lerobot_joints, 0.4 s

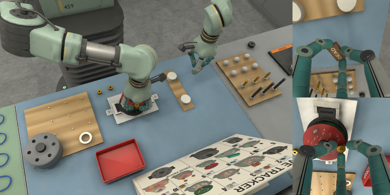R joints 104 -2 -110 73 -96 90 -112, 523 70 60, 0 0 -100, 90 -43 0, 23, tips 0 -19 146, 17 10 147, -17 10 147. L joints 99 63 -95 108 -122 112 -151, 454 357 80, 0 0 -100, -94 -35 -1, 27, tips 0 7 146, 27 -12 148, -26 -11 148. Torso joints 254. Base. Camera 845 -93 721, -44 27 -86, 40 91 8
{"right_j1.pos": 104.3, "right_j2.pos": -2.0, "right_j3.pos": -110.2, "right_j4.pos": 72.5, "right_j5.pos": -96.1, "right_j6.pos": 89.6, "right_j7.pos": -111.7, "right_grip.pos": 16, "right_thumb_x.pos": 0.0, "right_thumb_y.pos": -18.6, "right_thumb_z.pos": 146.4, "right_index_x.pos": 17.0, "right_index_y.pos": 10.2, "right_index_z.pos": 146.7, "right_middle_x.pos": -17.1, "right_middle_y.pos": 9.8, "right_middle_z.pos": 146.8, "left_j1.pos": 99.4, "left_j2.pos": 63.1, "left_j3.pos": -95.0, "left_j4.pos": 108.1, "left_j5.pos": -122.0, "left_j6.pos": 111.9, "left_j7.pos": -151.0, "left_grip.pos": 19, "left_thumb_x.pos": 0.0, "left_thumb_y.pos": 6.7, "left_thumb_z.pos": 145.9, "left_index_x.pos": 26.5, "left_index_y.pos": -11.8, "left_index_z.pos": 148.1, "left_middle_x.pos": -25.7, "left_middle_y.pos": -11.4, "left_middle_z.pos": 148.2, "t1.pos": 254.3, "forward.pos": 0.0, "left.pos": 0.0, "turn_left.pos": 0.0}

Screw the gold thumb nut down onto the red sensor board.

{"right_j1.pos": 104.3, "right_j2.pos": -2.0, "right_j3.pos": -110.3, "right_j4.pos": 72.5, "right_j5.pos": -96.2, "right_j6.pos": 89.7, "right_j7.pos": -111.3, "right_grip.pos": 10, "right_thumb_x.pos": 0.0, "right_thumb_y.pos": -14.9, "right_thumb_z.pos": 145.0, "right_index_x.pos": 11.7, "right_index_y.pos": 6.5, "right_index_z.pos": 144.2, "right_middle_x.pos": -10.8, "right_middle_y.pos": 6.6, "right_middle_z.pos": 144.3, "left_j1.pos": 99.4, "left_j2.pos": 63.0, "left_j3.pos": -95.0, "left_j4.pos": 108.2, "left_j5.pos": -122.0, "left_j6.pos": 111.9, "left_j7.pos": -151.0, "left_grip.pos": 8, "left_thumb_x.pos": 0.0, "left_thumb_y.pos": 4.5, "left_thumb_z.pos": 144.8, "left_index_x.pos": 5.3, "left_index_y.pos": -7.1, "left_index_z.pos": 141.0, "left_middle_x.pos": -3.8, "left_middle_y.pos": -8.1, "left_middle_z.pos": 140.2, "t1.pos": 254.2, "forward.pos": 0.1, "left.pos": -0.1, "turn_left.pos": 0.0}
